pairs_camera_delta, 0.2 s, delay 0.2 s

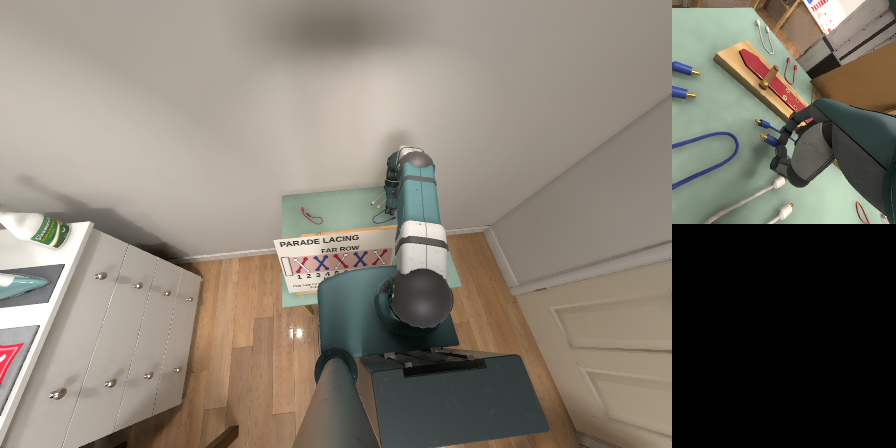R 246 -65 1082, -10 45 89, -2 89 -45, 0, tips 18 35 106, 21 49 108, 6 45 65. Base. Head -6 63. Camera 965, 0 -45 -89

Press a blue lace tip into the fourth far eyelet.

position x=+20 y=-17 z=-65 rotation rx=-1.6 ry=-2.1 rz=+1.3 thumb thumb_x=+0 thumb_y=+3 thumb_z=-2 index index_x=+0 index_y=-5 index_z=-3 middle middle_x=+0 middle_y=+0 middle_z=+0 | base forward=+0 left=+0 turn_left=+0.0
